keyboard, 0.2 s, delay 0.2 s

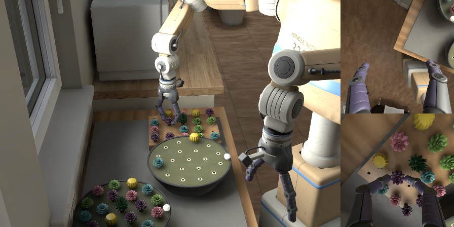R -24 917 1443, 0 100 -1, 74 0 -67, 31, tips 0 -23 146, 0 24 146. L 208 682 757, 0 100 0, -47 0 88, 126, tips 0 75 146, 0 -74 147. Base. Camera 982, -1 53 85, 100 2 0

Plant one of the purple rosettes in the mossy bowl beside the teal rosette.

R> x19 thumb 0 19 -10 index 0 -26 -14
